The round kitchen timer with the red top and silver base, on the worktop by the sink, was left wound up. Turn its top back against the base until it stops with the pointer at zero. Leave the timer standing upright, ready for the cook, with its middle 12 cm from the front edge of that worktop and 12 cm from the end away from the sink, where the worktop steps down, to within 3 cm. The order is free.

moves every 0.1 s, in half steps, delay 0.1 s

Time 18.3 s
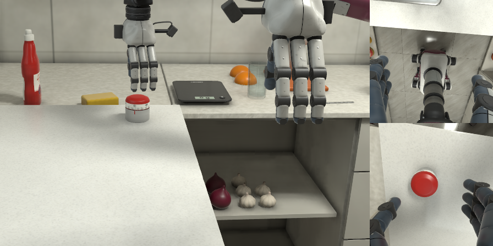C520 R477593588500600500523500403099t500441645i523558647m500558647r477558647e538522538 L540555439500600500489500599126t500576645i523426647m500426647r477426647e574485367

R499492494500598500500e496498495
R499494494500596500500e497496499
R499494494500596500500
R500492496500594500500
R500494496500586500500
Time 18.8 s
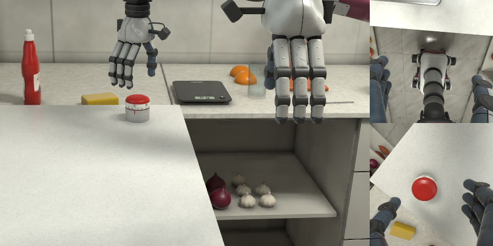C520 R477590586500600500432500427099t500441645i523558647m500558647r477558647e537522535 L540555439500600500489500599126t500576645i523426647m500426647r477426647e574485367

R498494496498576501500
R498496496498564501500
R501496497500550500500
R499498498500528500500
R500500500500510500500
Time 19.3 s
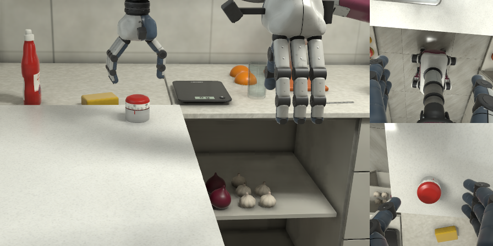C520 R477589585500600500403500478099t500441645i523558647m500558647r477558647e537523534 L540555439500600500489500599126t500576645i523426647m500426647r477426647e574485367

R500500500
hold
hold
hold
hold
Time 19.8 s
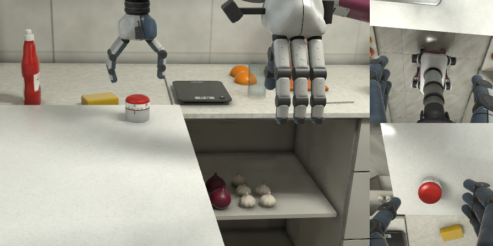C520 R477589585500600500402500480099t500441645i523558647m500558647r477558647e537523534 L540555439500600500489500599126t500576645i523426647m500426647r477426647e574485367

hold
hold
hold
hold
hold
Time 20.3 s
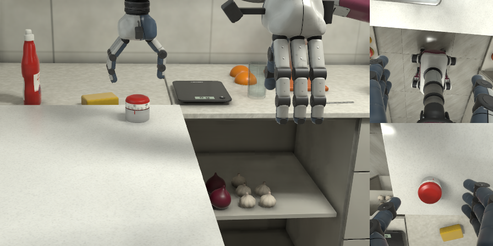C520 R477589585500600500402500479099t500441645i523558647m500558647r477558647e537523534 L540555439500600500489500599126t500576645i523426647m500426647r477426647e574485367

done
